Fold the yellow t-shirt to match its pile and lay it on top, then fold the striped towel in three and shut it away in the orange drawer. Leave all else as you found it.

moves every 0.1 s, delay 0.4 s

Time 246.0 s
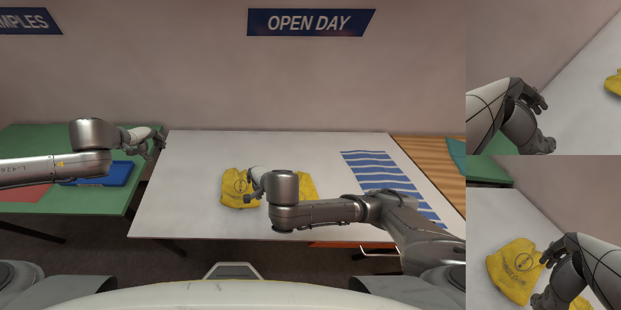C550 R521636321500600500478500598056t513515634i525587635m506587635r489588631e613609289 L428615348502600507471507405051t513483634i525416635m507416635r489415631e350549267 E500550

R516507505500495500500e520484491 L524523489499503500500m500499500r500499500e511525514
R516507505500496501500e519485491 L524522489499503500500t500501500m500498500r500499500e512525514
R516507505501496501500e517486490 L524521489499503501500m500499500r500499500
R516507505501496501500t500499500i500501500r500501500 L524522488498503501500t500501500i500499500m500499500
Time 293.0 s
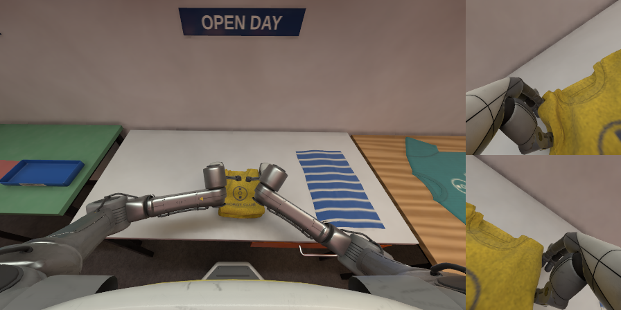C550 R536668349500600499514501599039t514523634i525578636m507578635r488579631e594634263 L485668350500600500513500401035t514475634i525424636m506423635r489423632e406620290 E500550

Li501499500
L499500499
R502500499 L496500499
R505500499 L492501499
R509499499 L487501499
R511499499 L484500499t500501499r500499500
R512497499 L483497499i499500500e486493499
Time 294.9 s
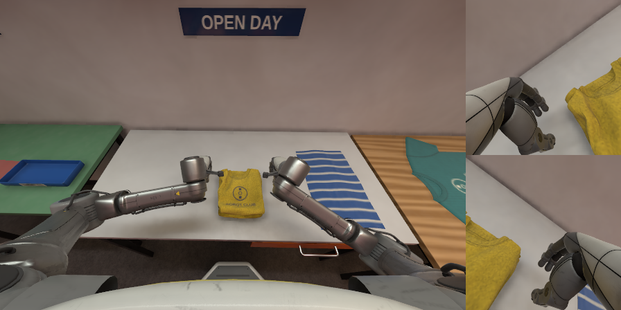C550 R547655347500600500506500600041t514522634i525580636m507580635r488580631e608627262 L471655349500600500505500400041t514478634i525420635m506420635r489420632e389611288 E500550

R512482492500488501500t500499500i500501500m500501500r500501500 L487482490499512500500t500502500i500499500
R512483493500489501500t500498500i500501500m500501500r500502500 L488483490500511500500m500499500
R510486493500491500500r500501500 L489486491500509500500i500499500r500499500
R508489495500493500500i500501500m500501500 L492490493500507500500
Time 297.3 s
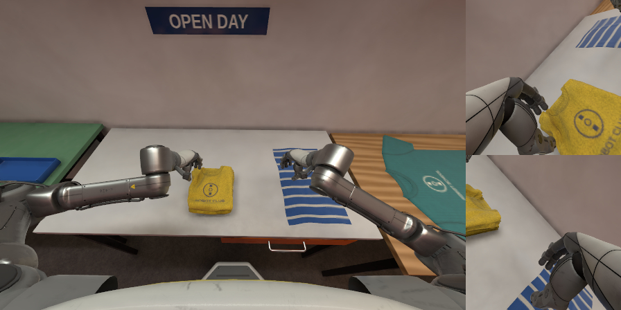C550 R559637341500600500466500594049t513518634i525583636m507584635r488584631e628609259 L459637341500600499465499406049t513482634i525417635m507417635r489416632e365590283 E500550

B491427500
B491429499
B492432499
B492436499
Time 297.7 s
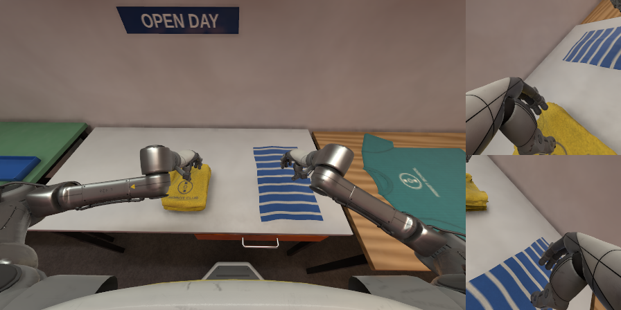C550 R559637341500600500466500594049t513518634i525583636m507584635r488584631e631609259 L459637341499600499465499406049t513482634i525417635m507417635r489416632e368590283 E500550

B493440500
B493445500
B494452500
B495459499
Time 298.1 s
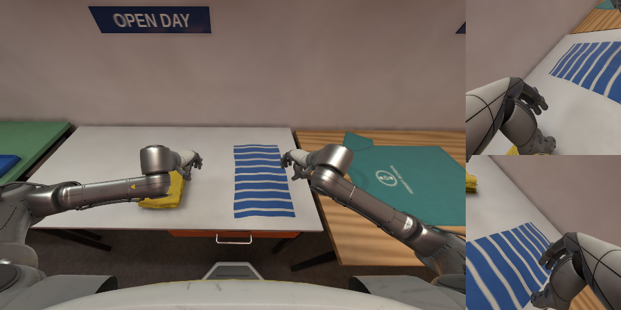C550 R559637342500600500466500594049t513518634i525583636m507584635r488584631e627609260 L459637341499600499465499406049t513482634i525417635m507417635r489416632e364590283 E500550

B496466499
B497474500
B498482500
B499491500
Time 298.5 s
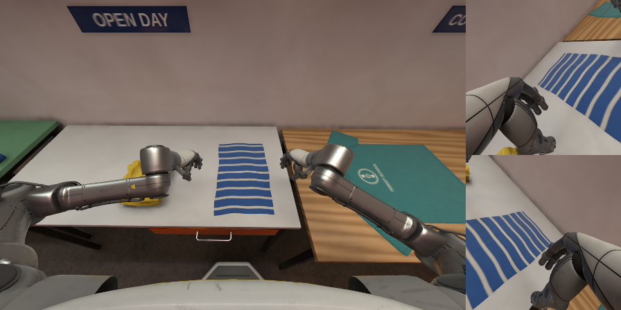C550 R558637342500600500466500594049t513518634i525583636m507584635r488584631e627609260 L459637341499600499465499406049t513482634i525417635m507417635r489416632e365590283 E500550

hold
hold
R498500499 L498500499
R501505499e500505501 L501505499e501506502
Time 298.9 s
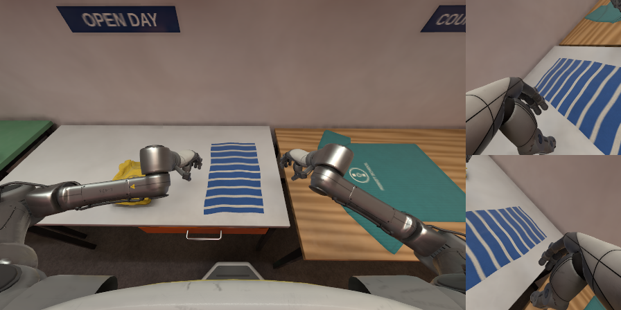C550 R558637342500600500466500594049t513518634i525583636m507584635r488584631e629609260 L459637341499600499465499406049t513482634i525417635m507417635r489416632e366590283 E500550

R502513499e500514501 L502513499e501514501
R501521499e499521500 L501521499e501521500
R500525499e498523499 L500525499e501524499
R499523499e499522500 L499523499e501523500
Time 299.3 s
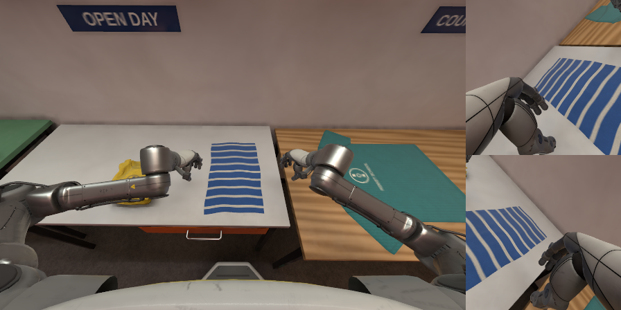C550 R559637341500600500466500594049t513518634i525583636m507584635r488584631e631609259 L459638341500600499465499406049t513482634i525417635m507417635r489416632e369590283 E500550

R499520499e500521501 L499520499e500521501
R500515499e501519503 L500515499e500518503
R500508499e501512504 Le500511503
Re500505503 L500501499
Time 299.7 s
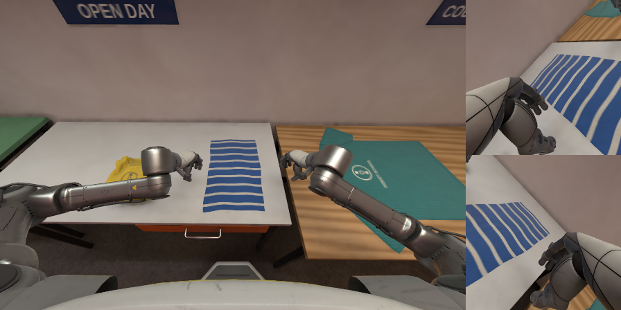C550 R559639341500600500466500594049t513518634i525583636m507584635r488584631e630608259 L459639341499600499465499406049t513482634i525417635m507417635r489416632e368590282 E500550

hold
hold
hold
R497500505500501500500 L502500505500499500500
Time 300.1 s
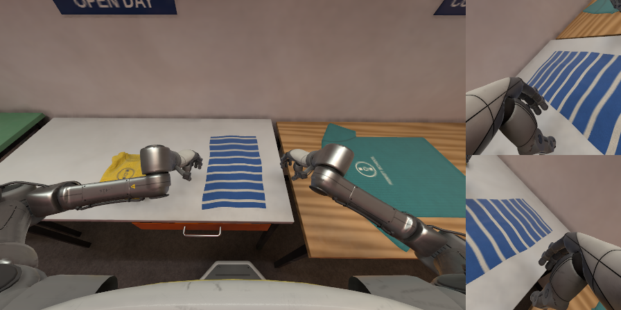C550 R559637342500600500466500594049t513518634i525583636m507584635r488584631e631608259 L459637341500600500465499406049t513482634i525417635m507417635r489416632e368590283 E500550

R493500511500502500500i500499500m500499500 L505500512500498500500r500501500
R488500520500503500500 L507500521500497500500i500501500
R485500527500504500500t500501500r500499500 L508500528500496500500t500499500m500501500
R481501533500505500500 L510501534501495500500t500495500i500502500
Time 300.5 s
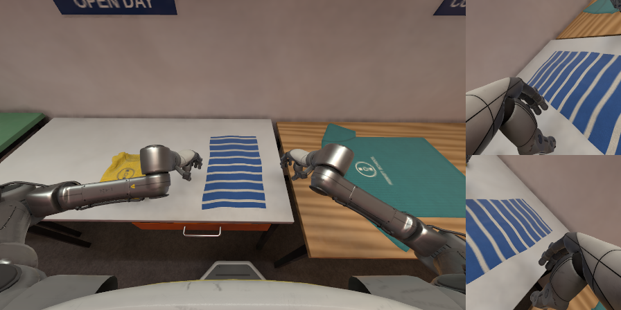C550 R559637342500600500467500594049t513518634i525583636m507584635r488584631e631609260 L459637341499600499465499406049t513482634i525417635m507417635r489416632e368590283 E500550

R480502537501505500500t500502500i500499500m500499500 L512502537501494500500t500499500i500501500r500501500
R480503539501506500500r500499500 L511503539501493500500t500496500i500503500m500501500e524503524
R481503538501506500500i500498500m500499500r500499500 L510503539501493500500t500490499i499506500m500503500r500502500
R481504538501506500500m500499500 L510504539501494500500t499500500i499500500m500500501
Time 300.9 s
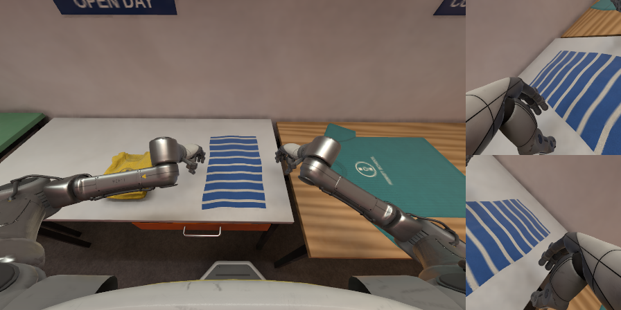C550 R554638351500600499471501596048t513518634i525583636m507583635r488583631e625611268 L462638351499600499470499405048t513481634i525417635m507417635r489417632e373591288 E500550

R482505539501506500500t500501500m500499500r500498500 L509505539501494500500t500502500i500499500m500501500
R483506539501506500500m500499500 L508505539501494500500
R484506539501506500500t500502500i500499500m500499500 L508505539501493499500i501500500m500502500r500501500
R486506539501505500500m500499500 L507506539502494499500i500501500e527500518
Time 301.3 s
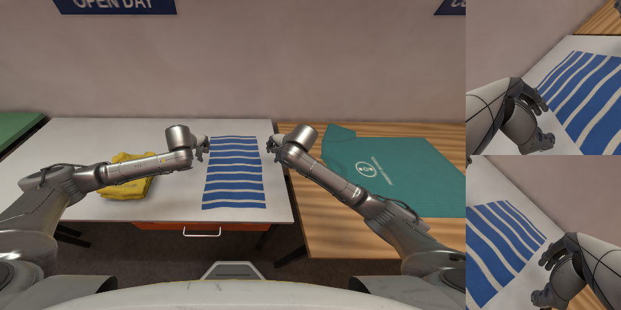C550 R545639368500600499479501598045t514520634i525581636m507582635r488582631e613614281 L467639367499600499479499402037t515474634i524422635m506419635r489418632e383593298 E500550

R487506540502505500500m500499500 L505507539502494500500e527498518
R487508542502505500500 L504508542502495500500t500496500i500502500
R486510545501504500500i500499500m500499500r500499500 L505510545501496500500t500499500i500501500r500501500
R487512548501503500500 L504512546501497500500t500497500i500502500m500502500
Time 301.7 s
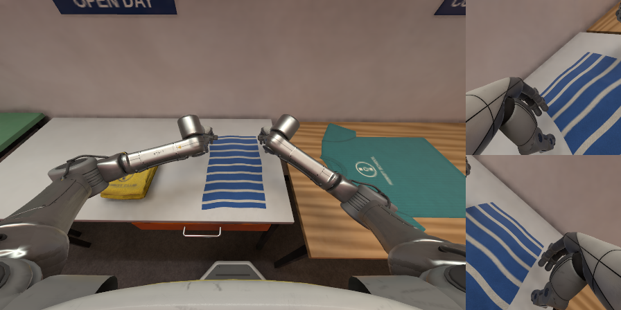C550 R539642382500600499487501599043t514521634i525580636m507581635r488581631e600613293 L470642382500600499487498401042t514478634i525420635m506419635r489419632e394594306 E500550

R488514547502503500500t500501500 L504513545501496500500t500501500i500500501m500501500
R491516541502504500500e463481524 L502516539502496500500i500499500
R493518532502504500500 L502519531502497500500i500499500
R496520520 L501521519502498500500
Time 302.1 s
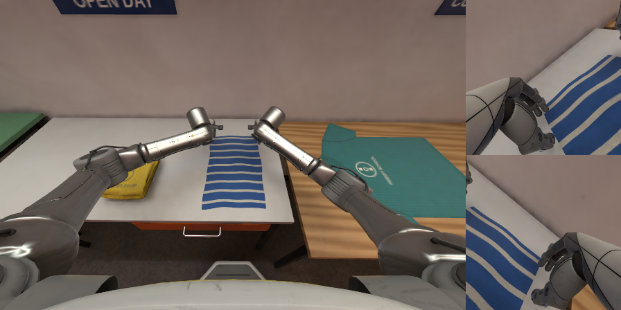C550 R533646403500600498494502600041t514522634i525579636m507579635r488580631e587609304 L473646403500600499494499400039t514476634i525421635m506421636r489420632e406593313 E500550

R499522509502502500500 L500521509502498500500
R501521503 L500520502
R501517500 L500517500
R501510499 L500510499
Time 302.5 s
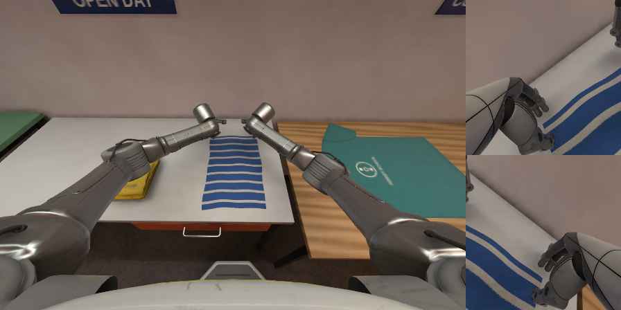C550 R529653418500600498498502600040t514523634i525579636m507579635r488580631e571602314 L474653417500600498499498400039t514477634i525421635m506422636r489420632e421592319 E500550

hold
hold
R500499498
R500499498
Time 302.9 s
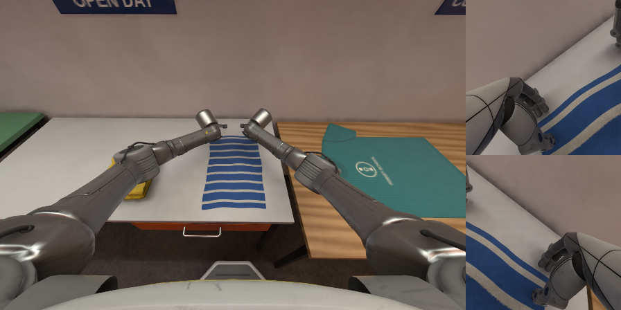C550 R529662421500600499500501600040t514523634i525579636m507579635r488580631e565602315 L474662420500600499500499400039t514477634i525421635m506422636r489420632e428595319 E500550

hold
R500498498
R501498497
hold
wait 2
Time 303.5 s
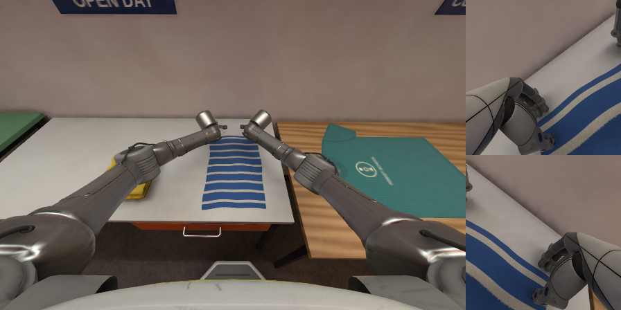C550 R529663421500600500500500600040t514523634i525579636m507579635r488580631e565602314 L474663420500600500500500400039t514477634i525421635m506422636r489420632e429595318 E500550

R499500499 L500500498
R499501499 L500501498
R499501499 L500501498
R500501499500499500500 L500501498500500501500
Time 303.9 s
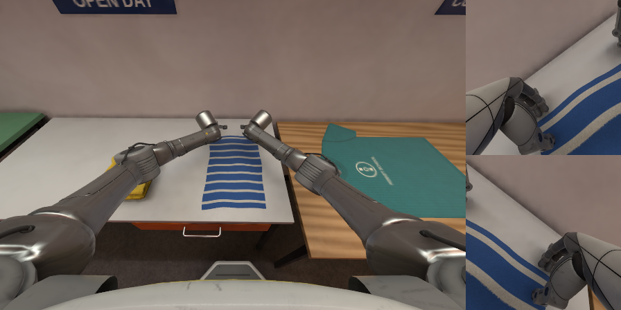C550 R529663421500600500500500600040t514523634i525579636m507579635r488580631e565603314 L474663420500600500500500400039t514477634i525421635m506422636r489420632e428595318 E500550

hold
hold
hold
R501501499 L500501498
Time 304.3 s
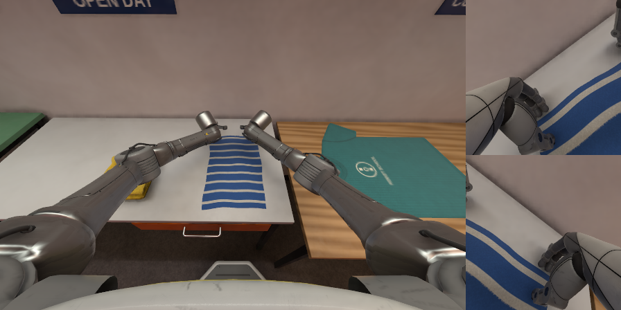C550 R529663421500600500500500600040t514523634i525579636m507579635r488580631e564602314 L474663420500600500500500400039t514477634i525421635m506422636r489420632e429595318 E500550

R501502498 L500502498
R500502498i500500499
Rt500500499
hold
Li500501500m500499500
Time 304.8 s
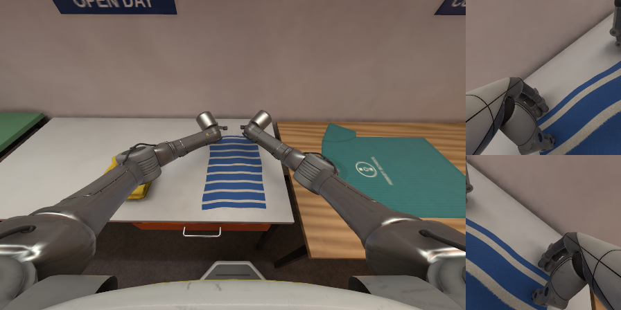C550 R529664421500600500499500600040t514522634i525578636m507579635r488580631e564602315 L474664420499600500500500400039t514477634i525421635m506422635r489420632e429596318 E500550

hold
Ri500501501 Lt500500501
Rt500501501
hold
hold
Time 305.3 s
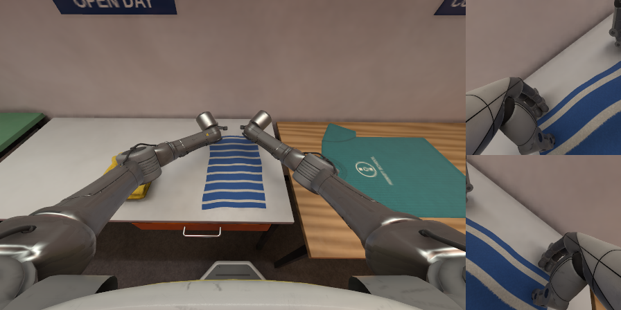C550 R528664422500600500499500600040t514522633i525578635m507579635r488580631e564602315 L474664420499600500500500400040t514477634i525421635m506421635r489420632e430596319 E500550

R501503499i501501500 L500503499t500501500
Rt500502500i500498500m500499500r500498500 Lt500498500i500502500m500502500r500503500
R500503497t500505499r500495500 L500503497t500495499r500505500e502499501
R500503495t501514497i499492498m500497499r500494500 L500503496t501485497i500507499m500504499r500506500
R501503495t502524494i499487497m500494498 L500503495t502476493i499513497m500506498
